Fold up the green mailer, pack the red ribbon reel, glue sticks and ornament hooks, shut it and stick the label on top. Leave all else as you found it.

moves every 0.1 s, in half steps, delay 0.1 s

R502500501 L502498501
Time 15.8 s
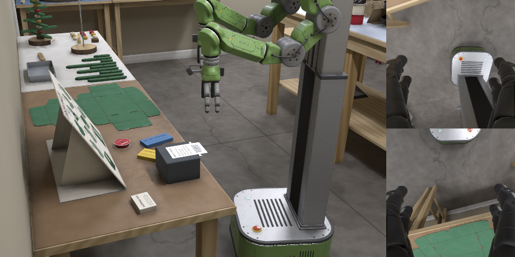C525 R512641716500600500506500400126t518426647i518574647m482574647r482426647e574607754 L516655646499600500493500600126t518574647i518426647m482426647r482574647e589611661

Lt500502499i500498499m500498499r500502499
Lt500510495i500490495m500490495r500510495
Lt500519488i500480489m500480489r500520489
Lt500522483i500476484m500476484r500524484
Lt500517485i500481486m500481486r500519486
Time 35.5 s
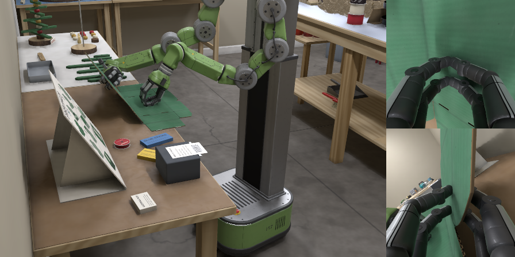C525 R411659713516493402416551483000t519498644i518510646m482508648r482496645e473635783 L449677700444580479575560528000t518504645i518495647m482494647r482503645e556651708

R554486520494470566500t500524484m500454461 L509534502489500528500
R558494519491480567500 L506536500488500531500
R562502519487488569500 L504538499489500533500m500547463r500466471
R564508521483492570500t499524485i500459472m500454460r500535473 L503538497490502530500r500468472
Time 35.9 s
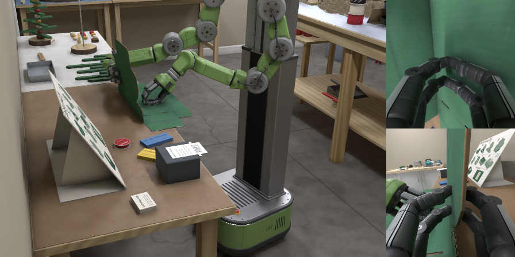C525 R423655719532497405405501468000t519498644i518509645m482508648r482496645e475636784 L450677701428563472559577523000t518504645i518495647m482490649r482497643e567655707

R562516519483494570500 L501542498491502519500
R556526515484492567500
R547532511489490564500 L498546494493496506500
R538532508495488554500m500453458
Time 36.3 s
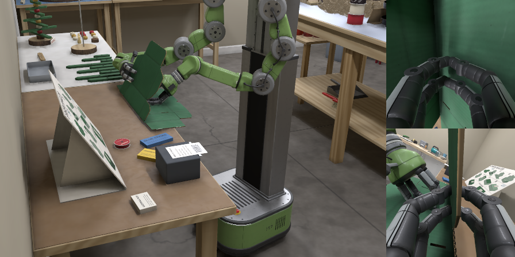C525 R437657724537498407420448469000t518497644i518509645m482508648r482496645e487642786 L451676701421555473552583520000t518503645i518494647m482490649r482497643e573656707

R523524500501492533500
hold
Ri500461474 L498546494497496503500
hold
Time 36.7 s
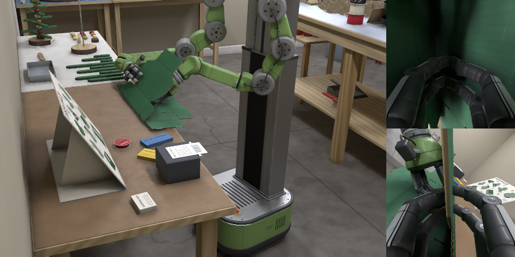C525 R441661726542503409435431468000t518496644i518508644m482508648r482496645e490644786 L451676701421555472551584519000t518503645i518494647m482490649r482497643e574657707

hold
R511514495504500513500
R516520497502498522500 L498544494
R497506490513504486500t500525485i500461475m500454459 L496542493
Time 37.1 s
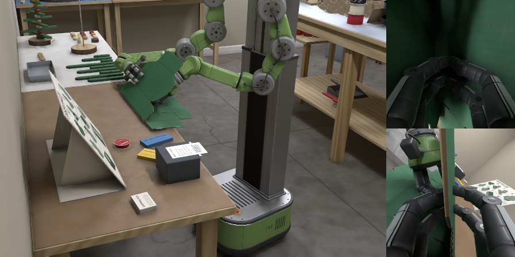C525 R442661726543504410440426468000t518497644i518508644m482509648r482496645e490644786 L451676701421555472551584519000t518502645i518494647m482489649r482496643e574657707

R474490483524510441500t500527482i500460473m500455464r500536471 L496538493
R451476475532514416500 L496538493
R437474469536516408500 Lm500549462
R432482466541512407500
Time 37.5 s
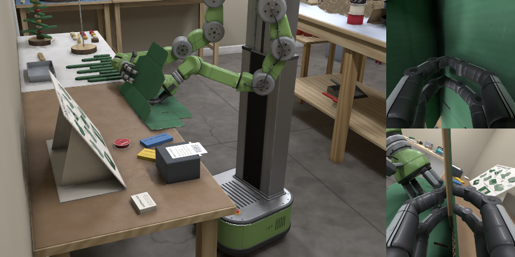C525 R435657723539499408414463464000t518496645i518508644m482509648r482496645e486641786 L451676701421555473551584520000t518502645i518494647m482490649r482497643e574657707

R427492465544506408500 L496538493494496502500
R427506465542502410500 L496536493498496492500
R430516468541502413500 L495534491503494482500
R440522472538502422500 L496532493506496477500
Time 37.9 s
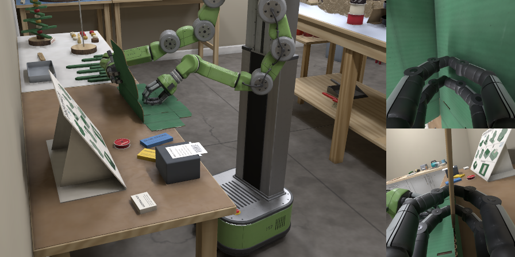C525 R419655717537498407413533465000t518496645i518508644m482509648r482497645e471633783 L450677701425560474557580521000t518502645i518494647m482490649r482497643e572656707

R450526477533502436500 L496526493506496477500
R461528482528502452500 L498524494505498482500
R471526488521502467500t500522487i500469481m500464476r500528480 L500522494505500488500
R483520492517502478500t500508496i500488495m500486494r500511494 L500522494506500484500
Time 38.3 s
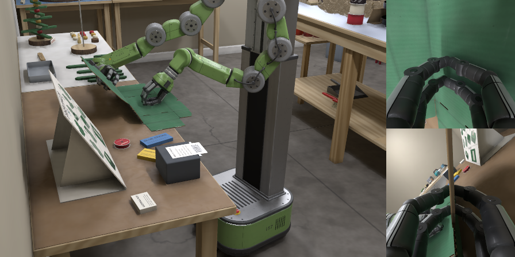C525 R409660713535499406435572475000t518496645i518508645m482509648r482497645e455624780 L450678701435572476568569526000t518502644i518494647m482490649r482497643e564654708

R493514498513502488500t500499500i500499500m500501500r500499500 L500520494509500474500
R499508502513504494500t500499500i500501500m500501500 L501520496511500472500e448492499
R500504508515508500500t500501499i500500499m500499499e551552512 L501518496509500472500e473500500
R497500524518512503500t500501499i500500499m500499499e564564521 L501516496505500482500t500477484
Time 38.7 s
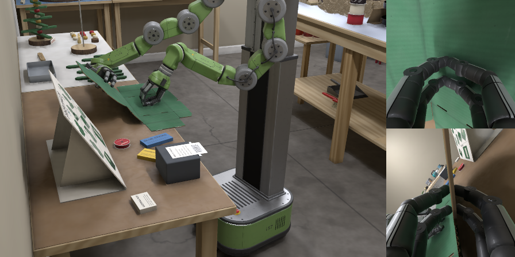C525 R407662713533504406439578482001t518493646i518510645m482512649r482495645e453622780 L449678701448583482578555530000t518500643i518493647m482490649r482497643e556652708

R491496540520516505500t500499499i500501500m500500499r500498500 L503514497t500479486i500544468m500547465r500468475
R481494556521522508500t500491500i500509501m500508498r500490501 L505494496t500482490i500540474m500543472r500472481
R476496567524524510500t500495501i500506501m500503498r500494501 L509470495t500485491i500537477m500540475r500475483e489498499
R476494574524522510500t500492501i500509501m500507498r500490501 L537440491501500496500t500488494i500528484m500531482r500482489e499498498
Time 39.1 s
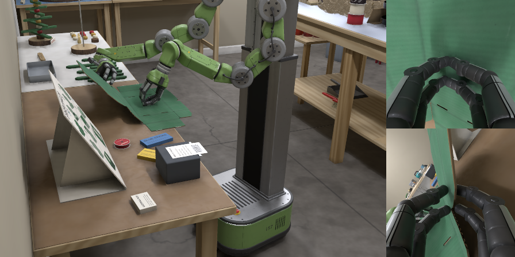C525 R403663723519521404434575503010t518488645i518514646m482515648r482490646e466632785 L449676700453587483581550530000t518503645i518494647m482490649r482498644e551649708

R484492573519514515500t500496501m500502500e515504516 L571426479504500493500t500496498i500511494m500515492r500497498e521490492
R506490548506488536500t500491500i500509500m500506499r500490500e501496516 L592442450505498488500t500508501i500493499m500498497r500514502e515492494
R527488519498462557500t500497500i500504500m500502500r500496500 L598464421506498484500t500503501i500497500m500501498r500509503
R531490506496450566500t500493500i500508500m500506500r500492500 L594478408507500481500t500507501i500492500m500496499r500512503
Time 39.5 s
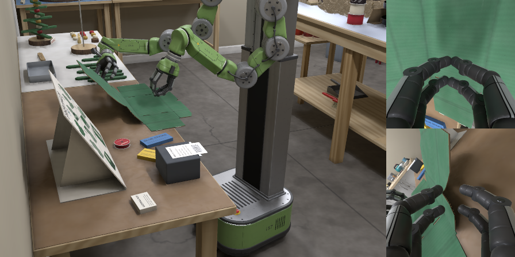C525 R402661736513533406420559510027t518480646i518523646m482520647r482481646e471634790 L464663693458590485584545532000t518508646i518493646m482491647r482505645e555649706

R530488504494446566500t500496500i500504500m500503500r500496500 L583480415507500481500t500510500i500489500m500490500r500512501
R535488504494444566500t500491500i500509500m500508500r500491500e482490497 L552488449504500486500t500513500i500486500m500487500r500514500e518472491
R537484504494444566500t500497500i500504500m500503500r500496500 L520496482
R537484504494444566500t500493500i500508500m500508500r500492500
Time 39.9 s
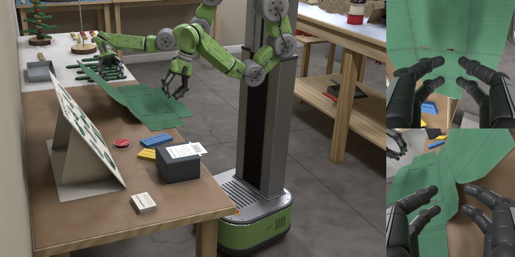C525 R409659737530542414405513473042t518472646i518530646m482526647r482474646e468632790 L478660678467594489588535533024t518520647i518481646m482481647r482519646e561645702

R537484504494444566500t500497500i500504500m500504500r500496500 L504500501
R538484501494444566500t500492500i500508500m500509500r500492500
R538484501494446566500t500497500i500503500m500503500r500497500
R540486501494444566500t500493500i500508500m500508500r500492500
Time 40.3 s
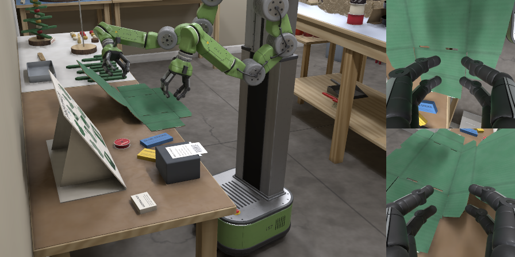C525 R416656738537557426429467438055t518466646i518537646m482533647r482467646e469629787 L478660678468594489588534533030t518523647i518477647m482477647r482523647e561644702

R540486503494444566500t500497500i500504500m500503500r500496500
R538486503494444566500t500492500i500508500m500508500r500492500
R538486503494444566500t500497500i500503500m500503500r500497500
R539486505494446566500t500493500i500507500m500508500r500493500
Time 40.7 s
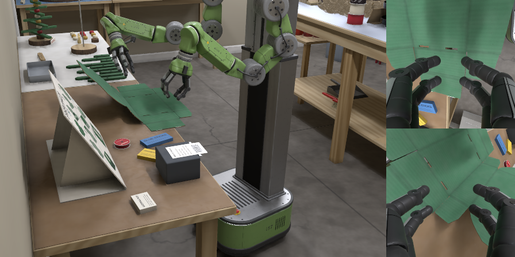C525 R425653740531573439483441421068t518459647i518543646m482539647r482460647e479623785 L478660678468594489588534533030t518523647i518477647m482477647r482523647e561644702

R537488506495450560500t500489500i500511500m500511500r500489500
R524492503498468536500t500485500i500516500m500516500r500484500
R510496499500488513500t500488500i500512500m500513500r500487500
Ri500505500
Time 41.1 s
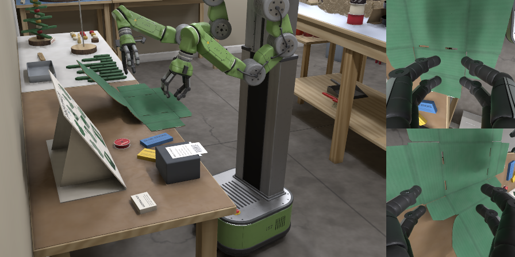C525 R430651741520581445528441424095t518446647i518557647m482553647r482447647e490626784 L479660678468594489588534533030t518523647i518477647m482477647r482523647e561644702

Ri500499500
R502500499i500499500
Ri500499500
R501498498 L504498499 B500500499
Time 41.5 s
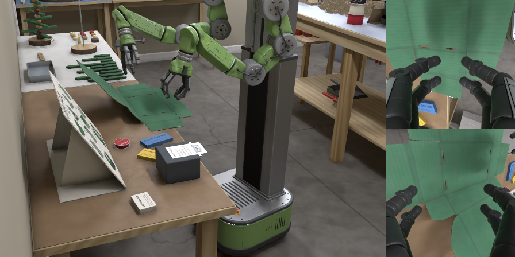C525 R430651741520581445528441424100t518442647i518558647m482558647r482443647e490626784 L478660678468594489588534533030t518523647i518477647m482477647r482523647e561644702

R498498492500498500500 L501500496500498500500 B498501497
R494500487500496500500 L500500492500496500500 B496503493
R492498481500496500500 L500498487500496500500 B494504490
R490498474500496500500 L501498483500494500500 B492505487
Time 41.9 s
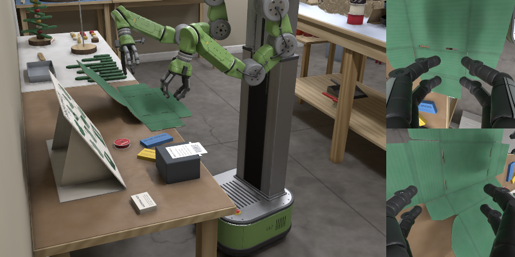C525 R430652741521581445528441424100t518442647i518558647m482558647r482443647e489625784 L478660678468594489588534533030t518523647i518477647m482477647r482523647e561644702

R487498469500494500500 L500498479500494500500 B491506485
R484498465500492500500 L498498478499494502500 B490507482
R480498460501492502500 L497500476499492502500 B489508480
R477498459501492502500 L497500474500490500500 B488508479
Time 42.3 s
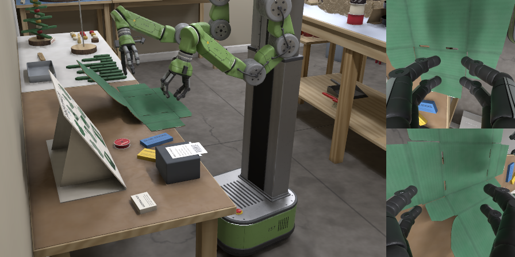C525 R430652740522581445528441424100t518442647i518558647m482558647r482443647e489625785 L478660678468594489588534533030t518523647i518477647m482477647r482523647e561644701

R479496458498492501500 L498498471500490500500 B487508478
R479496458498492501500 L497498474500492500500 B487509478
R480498460501494502500 L497498476500492500500 B488509479
R480498462501494502500 L498498473500492500500 B489508480
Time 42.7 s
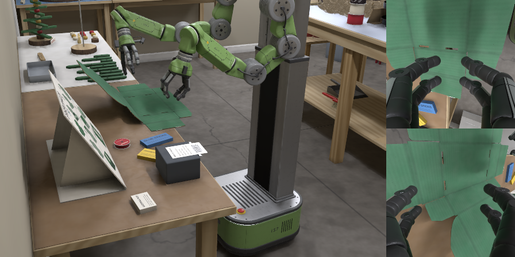C525 R430651740522580445528441425100t518442647i518558647m482558647r482443647e489623786 L478660678468594489588534533030t518523647i518477647m482477647r482523647e562643700

R483498463499494502500 L497500476500492500500 B489507481
R485498469499494502500 L496500480498494501500 B490506484
R486498475501496502500 L500498485498494501500 B492505487
R491498482500496500500 L500498487 B494504489
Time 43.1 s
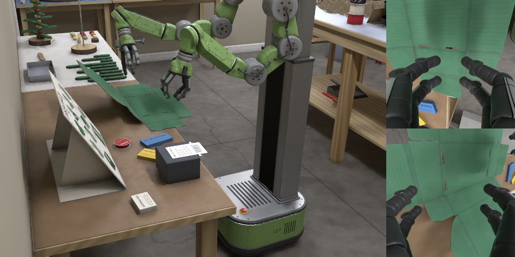C525 R430651740521581445528441424100t518442647i518558647m482558647r482442647e490621786 L478660678468594488588534533030t518523647i518477647m482477647r482523647e562643699

R494498485 L500498492501498502500 B496503492
L501500496 B498502496
R499500498501500502500 L501500498500498500500
R502498499
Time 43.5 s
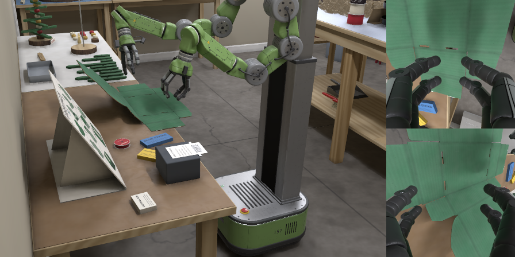C525 R430652740521581445528441424100t518442647i518558647m482558647r482442647e491620786 L478660678468594489588534533030t518523647i518477647m482477647r482523647e563643699

hold
hold
R514518454527500515500t500498500i500502500m500503500r500497500 L529518535499498502500
R523538408555500532500t500497500i500503500 L556538569498498507500
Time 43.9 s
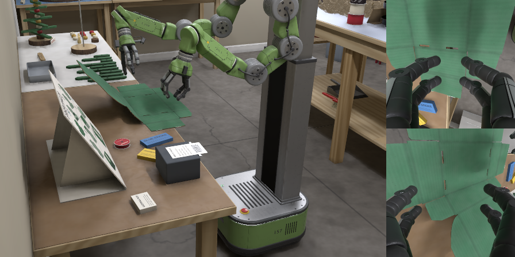C525 R430652740520583447528444422100t518442647i518558647m482558647r482442647e491620786 L479660679468594488588535534030t518523647i518477647m482477647r482523647e563643699

R532550389561500536500t500492500i500508500m500508500r500492500 L566544576496498509500
R532558390556500534500t500498500i500502500m500502500r500498500 L561546574497498511500
R525574401538500524500t500495500i500505500m500505500r500495500 L538568572492498521500
R515580416519500513500 L512582563485498534500
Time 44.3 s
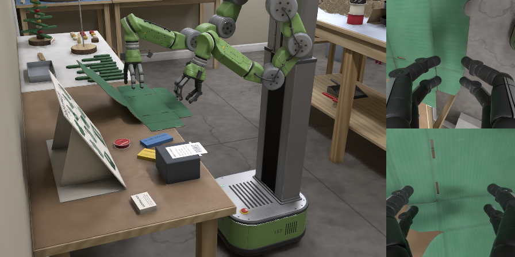C525 R435665717499599486537488408111t518436647i518563647m482563647r482437647e498626766 L492671696460590484583543534030t518523647i518477647m482477647r482523647e582649703

R507566454506500507500 L491552534484500536500
R502546487 L478514504487502533500
R502536501 L471498492491502526500
R505542503 L469494488494500521500
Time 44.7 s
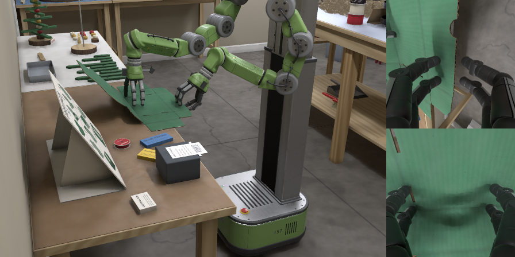C525 R436677708494600492537495407120t519431646i518567647m482567647r482433647e500629759 L489680701440576475570565529030t518523647i518477647m482477647r482523647e598654700

R505542503498500499500t499502501 L476488490498500513500
R504540507t499505502 L486478496504500505500
L491468498510500505500
Rt500507503 L491462496516500506500
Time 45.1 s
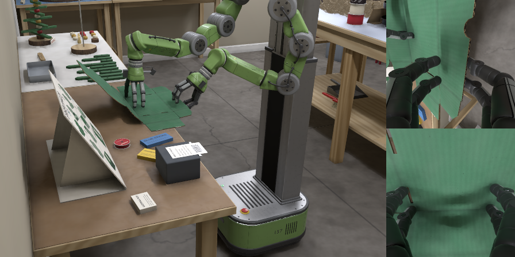C525 R436678708493600495537498407123t518429645i518568646m482567647r482433647e500628757 L486676699434571475565571529033t518525647i518477647m482477647r482523647e599654700

Rt500508503 L485460492521500500500t500496499
L478460490526502495500r500499500
Rt500509504i500498501 L468462484530504487500t500494499
Rt500510504 L461464480530506483500t500493498r500498500
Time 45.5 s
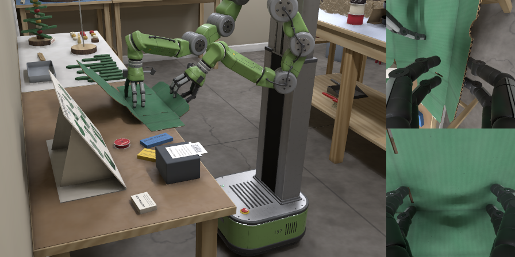C525 R436678708493600496537499407123t518429645i518568646m482567647r482433647e500628757 L483668697434575489566564540035t518527648i518477647m482477647r482524647e595653702

L455470480524506476500t500491498
Rt500511503i500497501 L448478480517508472500
Rt500511503 L444488479512508471500t500490498
Rt500512503 L442496480511508474500t500491497e397466474
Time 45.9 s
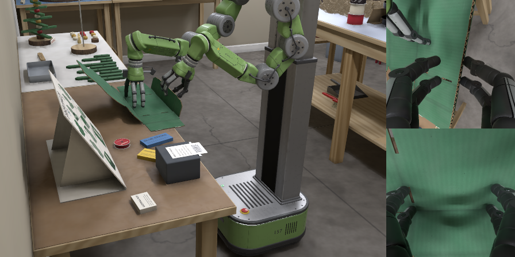C525 R436677708492600496537499407123t518430646i518569646m482567647r482433647e500628757 L474663693449586505578544545032t518525647i518477647m482477647r482524647e574649702

Ri500496501 L446504480507504481500e420476478
Rt500512503 L453514481504502491500e447486484
R504538507t500513503i500495502 L460518485r500496499e470494490
Ri500494502 L469518488t500504501i500498500m500497500r500497499e481500493
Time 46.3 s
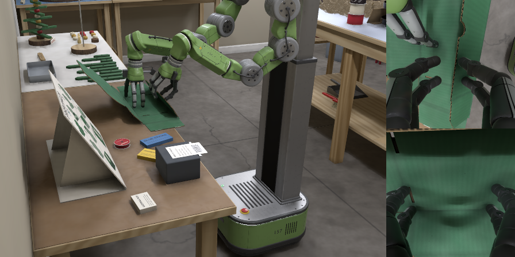C525 R436677708492600496537499407123t519431646i518569646m482567647r482433647e500628757 L464665689459591510584533544025t518517645i518477647m482477647r482527647e557643697

Rt500514503 L486500496t500512502i500493500m500493500r500500499e493498496
Ri500493502 L500478500t500507502i500498500m500498500r500494498e500494500
Ri500492502 L504454501499498502500t500509501i500494500m500494500r500499498e498490501
Rt499515504 L505442496501500504500t500503500i500498500m500498499r500497498
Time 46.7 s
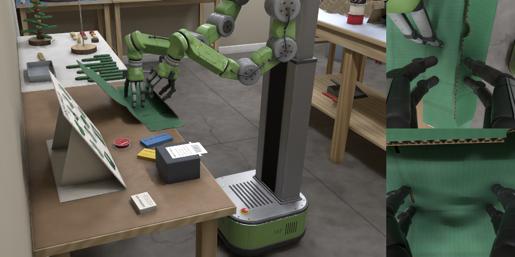C525 R436677708493600496537499407123t519431646i518570646m482567647r482433647e500628757 L462662688459591510583533544037t518526647i518473647m482473647r482529647e554642697

Ri500491502 L514462475520506498500t500508500i500493500m500492500r500504499
L525494449541514490500t500502500i500498500m500498500r500501500
Rt499515504 L531510437548516486500t500506500i500493500m500493500r500508501
Rt499516504i500491503 L531514435548516486500t500502500i500497500m500498500r500504501
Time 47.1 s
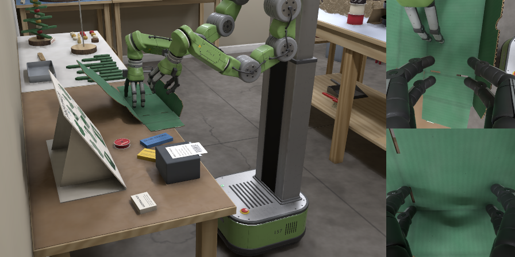C525 R436677708493600496537499407121t518431646i518568646m482567647r482433647e500628757 L467656681463588530587522544048t518532647i518468647m482468647r482531646e553637691

L529516437541514490500t500507500i500493500m500493500r500508501
L526516438531510493500t500502500i500498500m500498500r500502500
Rt500517504 L521520437521508494500t500507500i500493500m500493500r500507500
Ri500491502 L517524437513504494500t500510500i500489500m500489500r500511500
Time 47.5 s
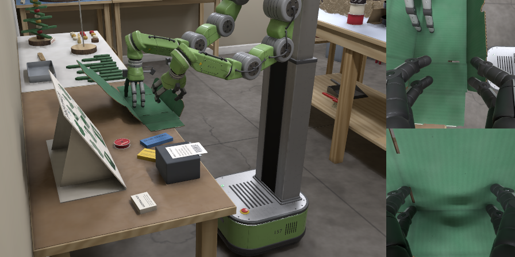C525 R436677708493600496537499407121t518431646i518568647m482567647r482433647e500628757 L474659667473578557592503539059t518538647i518463647m482463647r482537647e551630678

Rt500518504i500490502 L507526440505504496500t500515500i500484500m500484500r500516500
L498528442500506500500t500517500i500483500m500482500r500517500
Re509520518 L482526445498512501500t500517500i500482500m500482500r500518500e466492454
Rt499519504 L466526449500516500500t500519499i500482499m500482499r500518499
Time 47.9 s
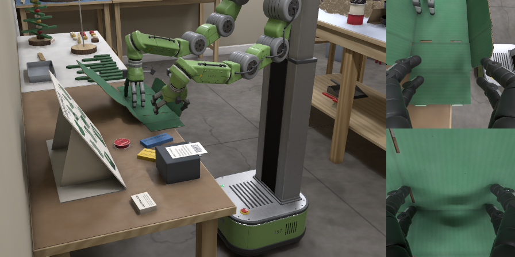C525 R436677708493600496537499407121t519431646i518568646m482567647r482433647e500628757 L475664654477575562594500535095t518556647i518445647m482444647r482555647e547626669

L454524457500518500500t500515499i500482498m500483498r500518498
Ri500490503 L448524465498520501500t500515496i500483495m500483495r500518495
Rt499520504 L463516480496514501500t500513494i500483492m500483492r500517492
Rt499520503i500489503 L484506494496504501500t500518489i500482489m500482489r500518489
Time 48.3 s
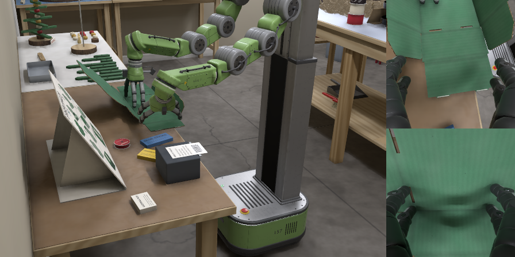C525 R436677708493600496537499407121t519431646i518568646m482567647r482433647e500628757 L466669645487574566598500520126t518577644i518423644m482423644r482578644e534618657

Rt499521503 L494502502t500518487i500481488m500480488r500519488
Lt500517487i500483489m500483489r500517489
hold
hold
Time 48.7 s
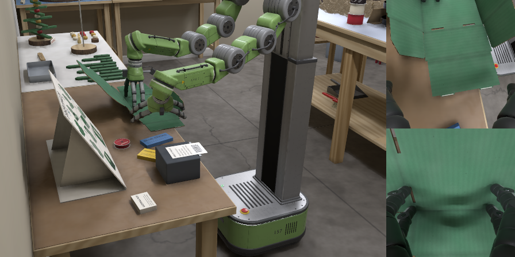C525 R436677708493600496537499407120t519432646i518568646m482567647r482433647e500628757 L466670645486575565598500520126t518599629i518400631m482400631r482600631e532616656

Ri500488503
Rt499521504
hold
Ri500487503
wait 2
Rt499522504
hold
L494502502
L490502503
Rt499523504i500486503
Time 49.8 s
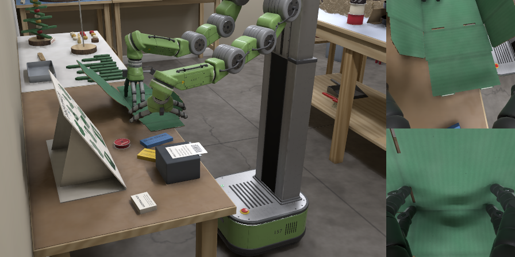C525 R436677708493600496537499407120t519432646i518568646m482567647r482433647e500628757 L465670645486575565598500520126t518601627i518398629m482398629r482602629e532616656

Ri500486502
L499502502
hold
hold
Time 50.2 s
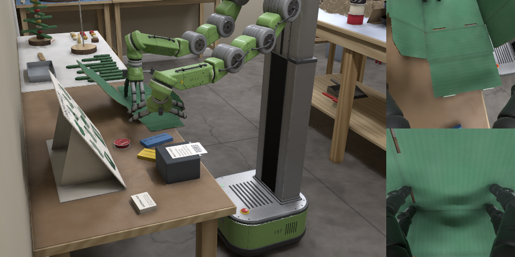C525 R436677708493600496537499407118t519432646i518566646m482567647r482433647e500628757 L465670645486575565598500520126t518601627i518398629m482398629r482602629e531616656

hold
Rt499524504i500489503
hold
L495512504
Ri500489503 L490534509
Ri500490503 L485542525
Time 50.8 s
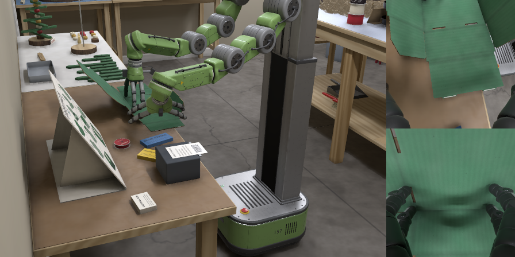C525 R436677708493600496537499407117t519433646i518566647m482567647r482433647e499628757 L464672645486575565598500520126t518601627i518398629m482398629r482602629e531616656

L479532548
Rt498524504 L492518557
L523506550500494500500
L542502542500484500500t500495504i500506503m500505503r500494503
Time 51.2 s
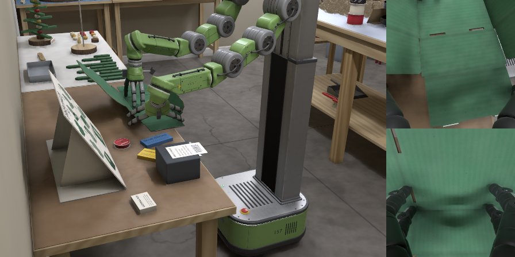C525 R435677709493600496537499407117t518433647i518566647m482567647r482433647e499628757 L463677655486575564598501521126t518601627i518397628m482398629r482602629e531622661

Ri500490503 L534506544502474499500i500503502
L517510537505474496500t500491508m500510506r500490506
L497502518508484498500t502488509m500511507
Rt501524504i500493502 L488494501506492500500t503487510m500512508r500491506
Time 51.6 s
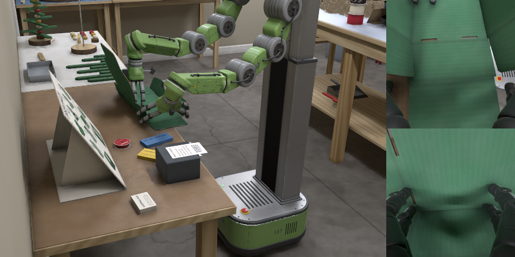C525 R436677709493600495538498408116t516432647i518564648m482567647r482433647e499628757 L470677661475574562593501536126t515602627i518400630m482406634r482593634e544635671

L487496498499494498500t503488509m500511507r500488508
Rt502523504i500494501 L489500497494494495500t503502498m500513508r500488509
Ri500495501 L489498497494494495500m500512507r500489508
Rt502523504 L491498496493494498500m500511505r500488505
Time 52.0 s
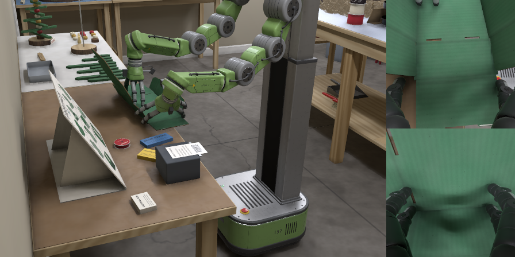C525 R436677709493600495538499408116t517433647i518564648m482567647r482433647e499628758 L469675659477575562594500535126t517600629i518400630m482420643r482582643e543633669

Ri500495501 L493496498493494498500m500511502r500486503
Rt502522504i500496501 L496496501493494496500m500511501
Rt502521503 L495498506493496496500m500512500r500489501
L493498510495498497500m500512500r500488501
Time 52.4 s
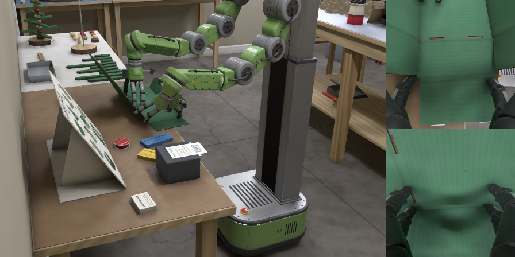C525 R435677709493600496539499408116t518433647i518565647m482567647r482433647e499628757 L468675659477578557593501537126t517601627i518400630m482435647r482568647e543633670

Ri500497501 L492500515m500510500r500488500
Rt501520503 L491498517495496497500m500510500r500489500
L488494522493496496500m500505501r500490500
Ri500498501 L484490530491498496500m500506501r500495500
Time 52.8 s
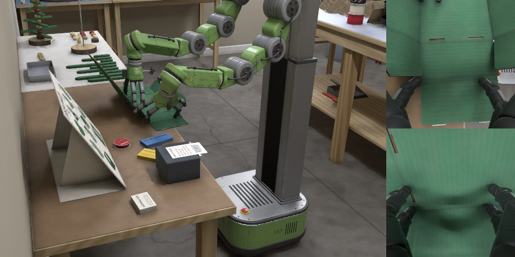C525 R435677708493600496539499408116t518433647i518564647m482567647r482433647e499628757 L467674660478581554593501537126t516602626i518400630m482447646r482554647e543633672

Ri500499501 L482490537490498495500m500504501r500495500
L479492542488498493500t502490506i500514509m500516499r500484499
Rt501520504i500500501 L481492535484498494500t501480512i500531517m500536494r500465495
Rt501518503i500499500 L483496534483500492500t500471514i500548519m500548486r500453487
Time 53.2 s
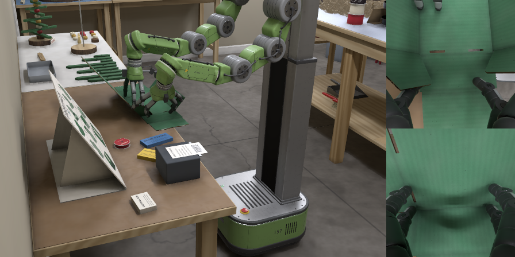C525 R435677709493600496539499408116t518434647i518566647m482567647r482433647e499628757 L464671667481586546593500538126t518596630i518405633m482459647r482541646e541632676

Ri500499500 L485504536481500491500t500476511i500544514m500536488r500465489
L482506539481502491500t500465512i500555508m500528487r500473487
Rt501516503m500502499 L482512545483504491500t500462510i500558502m500506502r500493501
Ri500501500 L481514549485508490500t501471506i500553501m500504502r500494501
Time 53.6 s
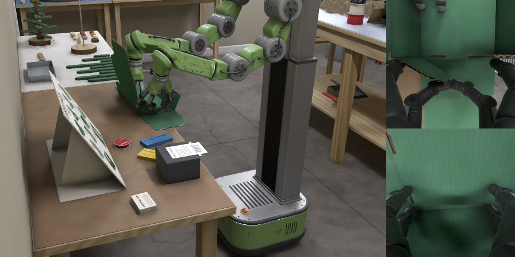C525 R436677709493600495539498408115t519433647i518564647m482564648r482433647e500628758 L462670670484593533591501542111t518559647i518432647m482495637r482506638e540632681

Rt501518504m500506498 L482522553486512489500t501496501i500532502m500482509r500516508
Ri500504500m500509498 L484528553488514489500t500509497i500515500m500461508r500537507
Ri500505500m500511497 L487528550493516490500t500519496i500503499m500447505r500551504
Rt500520504i500505500m500512497 L488520539493516492500t500523495i500500501m500448498r500545500
